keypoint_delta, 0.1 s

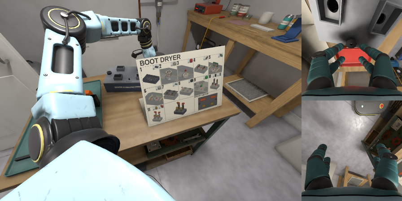R 414 288 -9, 0 100 0, -74 0 67, 112, tips 19 -66 131, 19 66 131, -19 66 131, -19 -66 131. L 13 360 586, 25 97 6, -24 0 97, 35, tips 18 26 131, 19 -26 131, -19 -26 131, -19 26 131. Base. Head 42 48. Camera 472, 0 75 67, 100 0 0

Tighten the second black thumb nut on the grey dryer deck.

R500500500 L501500497481500513508500514t500500500i500500500m500500500r500500500 B500500500
